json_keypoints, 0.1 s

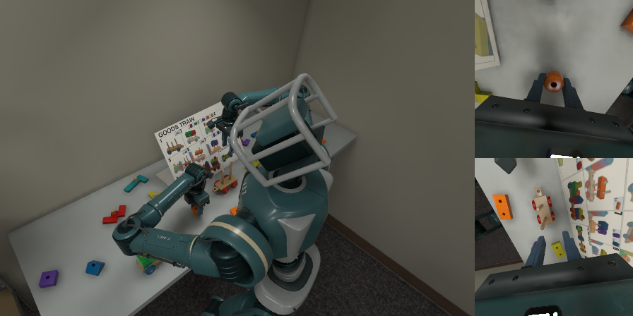R 370 -229 210, 0 0 -100, 98 -22 0, 34. L 355 -2 29, 0 0 -100, -97 24 0, 35. Base. Camera -111 532 938, 37 -65 -66, -83 -55 8
{"right": {"points": [369.3, -229.0, 330.2, 343.2, -223.0, 210.1, 396.2, -234.9, 210.3]}, "left": {"points": [355.4, -2.2, 148.6, 328.9, 4.3, 28.6, 382.0, -9.0, 28.7]}, "base": [0.0, 0.0, 0.000]}

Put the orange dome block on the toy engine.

{"right": {"points": [369.1, -229.0, 330.2, 343.2, -223.1, 210.1, 396.1, -234.9, 210.3]}, "left": {"points": [355.3, -1.5, 170.2, 333.1, 4.0, 50.2, 377.4, -7.1, 50.2]}, "base": [-0.2, -0.1, 0.000]}
